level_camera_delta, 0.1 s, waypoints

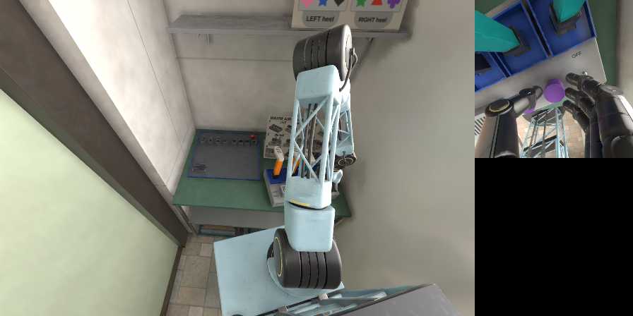R 463 834 495, 2 100 4, 94 0 -35, 41, tips 0 -34 176, 30 30 178, 0 31 178, -30 30 178. Base. Camera 951, 0 77 64, 100 0 0

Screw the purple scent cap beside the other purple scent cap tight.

R498500502500506500482t500508498i500497499m500495498r500497499 B500500500
